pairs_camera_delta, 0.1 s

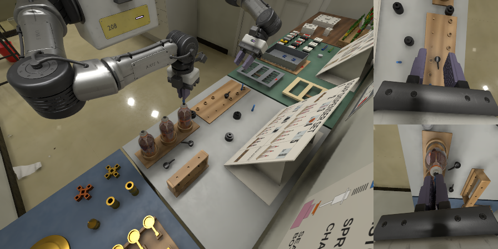R -9 -113 618, 3 62 78, 85 39 -35, 6. L 229 -255 710, -52 81 28, -64 -59 50, 32. Base. Camera 608, -3 -63 -78

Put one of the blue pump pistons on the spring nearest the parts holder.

R: position x=+0 y=+3 z=+4 grip=-2 | L: position x=+0 y=+0 z=+0 | base forward=+0 left=+0 turn_left=+0.0
